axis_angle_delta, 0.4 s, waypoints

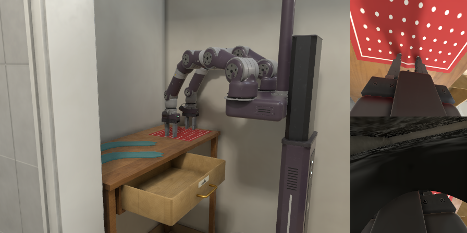R 525 -242 813, 0 -1 -100, -100 -1 0, 39. L 524 -15 813, 0 0 -100, -100 0 0, 39. Base. Camera -324 1289 1203, 52 -83 -18, -85 -53 0

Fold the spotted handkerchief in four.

right position: -0.2 0.0 -0.4; rotation: -0.39 0.91 0.13 0.8; gripper: 3.9
left position: -0.1 0.1 -0.5; rotation: 0.54 0.60 -0.60 0.8; gripper: 3.9
base: 0.1 0.0 0.0
